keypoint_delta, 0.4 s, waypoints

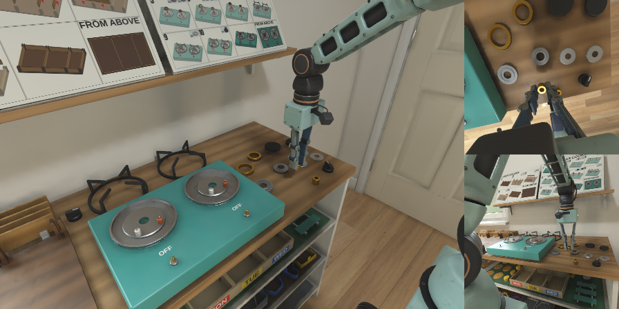R 183 430 643, 0 100 0, 77 0 64, 20. Base. Camera 1291, -1 53 85, 100 2 0

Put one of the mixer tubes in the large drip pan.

R367464430516499512485499486 B500500500
